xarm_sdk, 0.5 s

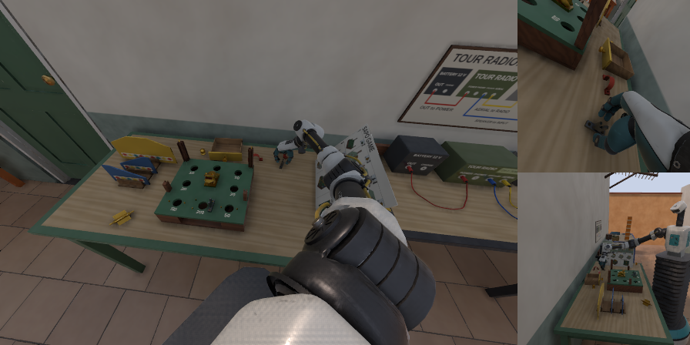R 418 -630 38, 0 1 -100, 93 36 0, 32, tips 15 23 124, 24 70 125, 6 70 126, -10 40 66, -22 39 59. Base. Head -46 46. Camera 71 -64 665, 45 -50 -74, -72 -70 3
arm.set_servo_cartesian([418.4, -630.0, 38.4, -180.0, -0.4, 111.1])
arm.set_gripper_position(284)
arm.move_thumb(14.8, 23.1, 124.4)
arm.move_index(23.5, 70.3, 125.3)
arm.move_middle(6.0, 70.1, 125.5)
arm.move_ring(-10.1, 40.3, 66.0)
arm.move_little(-21.6, 39.5, 59.0)
base.move(0.0, 0.0, 0.0)
head.move(-45.8, 45.9)

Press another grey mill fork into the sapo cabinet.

arm.set_servo_cartesian([418.8, -629.9, 25.1, -179.9, -0.2, 111.1])
arm.set_gripper_position(285)
arm.move_thumb(14.6, 23.1, 124.4)
arm.move_index(24.4, 69.9, 125.2)
arm.move_middle(6.0, 70.0, 125.5)
arm.move_little(-20.8, 39.5, 58.6)
base.move(0.0, -0.1, 0.0)
